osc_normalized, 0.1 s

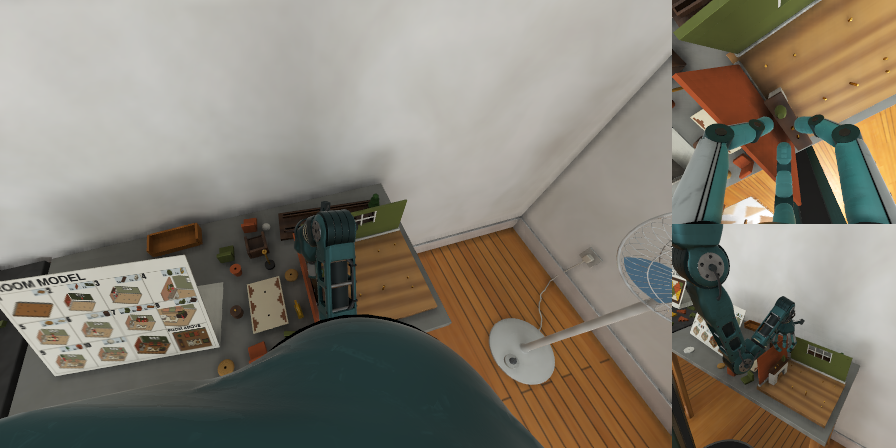R 403 132 182, 1 -7 -100, -49 -87 6, 30, tips 0 -23 152, 20 12 152, -20 12 152. Base. Camera 99 17 847, 54 13 -83, 24 -97 0

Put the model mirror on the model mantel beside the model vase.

[-0.001, 0.000, 0.007, 0.000, 0.000, 0.000, 0.59, 0.000, 0.000, 0.000, 0.000, 0.000, 0.000, 0.000, 0.000, 0.000, 0.000, 0.000, 0.000]
